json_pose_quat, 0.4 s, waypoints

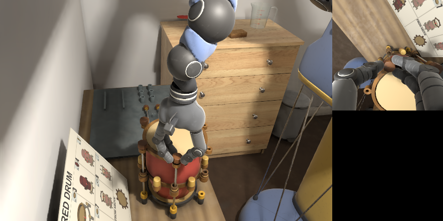R 737 183 275, 0 0 -100, 77 -64 0, 16, tips 0 -19 176, 15 18 178, -15 21 178. Base. Camera 889 672 782, -19 -79 -58, -98 21 3
{"arm": {"position": [0.737, 0.183, 0.275], "rotation": [0.001, -0.906, -0.423, -0.002], "gripper": 0.016, "thumb": [0.000, -0.019, 0.176], "index": [0.015, 0.018, 0.178], "middle": [-0.015, 0.021, 0.178]}, "base": [0.000, 0.000, 0.000]}

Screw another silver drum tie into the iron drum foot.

{"arm": {"position": [0.740, 0.183, 0.275], "rotation": [-0.001, -1.000, 0.000, 0.002], "gripper": 0.001, "thumb": [0.000, -0.010, 0.173], "index": [0.015, 0.011, 0.175], "middle": [-0.015, 0.013, 0.175]}}
